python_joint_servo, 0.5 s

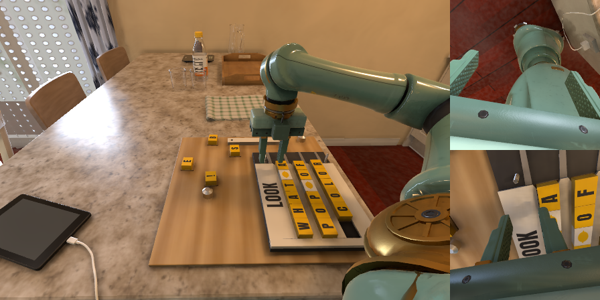R joints 57 90 -37 119 138 -122 -66, 374 -440 75, 0 1 -100, -68 -74 0, 34. L joints 148 45 -86 113 -96 140 -156, 320 189 315, 0 0 -100, 0 -100 0, 110. Torso joints 273. Base. Head -45 36. Camera 155 -62 404, 57 -57 -59, -71 -71 0
right.servo_j([1.001, 1.576, -0.648, 2.074, 2.403, -2.132, -1.154])
right.gripper.move(0.034)
left.servo_j([2.583, 0.794, -1.502, 1.978, -1.673, 2.441, -2.730])
left.gripper.move(0.110)
torso.move(0.273)
base.move(0.000, 0.000, 0.000)
head.move(-0.785, 0.628)

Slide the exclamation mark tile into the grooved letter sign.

right.servo_j([1.310, 1.087, -0.880, 1.950, 2.444, -2.458, -0.697])
left.servo_j([2.584, 0.793, -1.501, 1.977, -1.672, 2.442, -2.729])
